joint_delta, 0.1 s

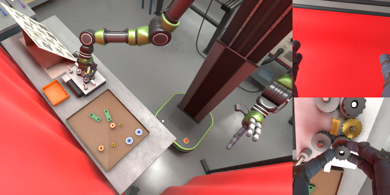R joints 48 16 70 37 -69 110, 463 -561 943, -1 1 -100, -97 -22 1, 18, tips 0 -19 145, 12 16 146, -12 15 146. L joints -7 -55 140 -11 -32 13, 360 214 1216, 100 0 7, 7 0 -100, 126, tips 0 75 145, 12 -74 147, -12 -74 147. Torso joints 840. Base. Camera 721 22 1857, -36 -24 -90, -67 74 7

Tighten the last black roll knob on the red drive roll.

R465447570332675872485t500511496i500489496m500490496 L501500500501500498500i500500500m500500500 B500500500
